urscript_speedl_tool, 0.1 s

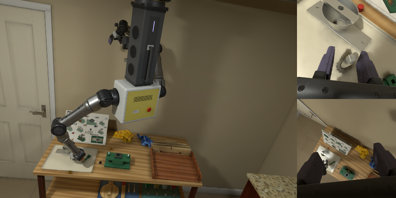R -234 318 1738, -36 81 46, 75 -4 66, 94. L -455 1251 1377, -46 57 68, 82 0 57, 43. Base. Camera 1315, 7 42 91, 99 -16 0

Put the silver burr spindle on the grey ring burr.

speedl(in_tool([0.000, 0.000, 0.000, 0.00, 0.00, 0.00]), a=5) # right
rq_move(0) # right
speedl(in_tool([-0.004, 0.001, 0.002, 0.00, 0.00, 0.00]), a=5) # left
rq_move(246) # left
set_base([0.000, 0.000, 0.00])
